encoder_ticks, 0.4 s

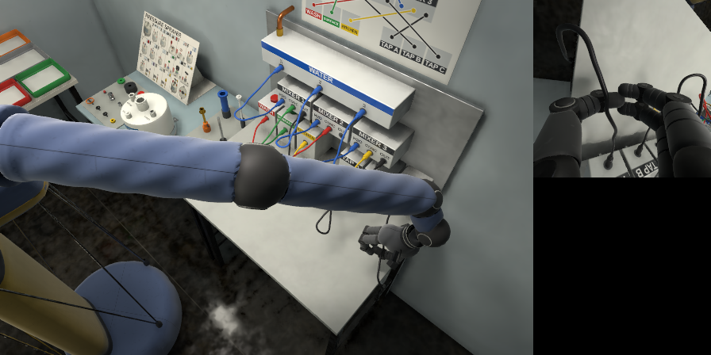R joints 80 45 -138 33 -52 64 -17, 778 -736 898, -10 44 -89, -32 84 45, 0, tips 0 -8 157, 15 3 159, -15 3 159. Torso joints 921. Base. Camera 254 -969 1961, 35 49 -80, 76 -64 -6
2957,2564,482,2426,1461,2775,1850,0,0,-8,157,15,3,159,-15,3,159,921,0,0,2048

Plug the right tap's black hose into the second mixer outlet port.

2972,2582,488,2455,1450,2756,1843,0,0,-3,155,15,-1,157,-15,-1,157,921,0,0,2048
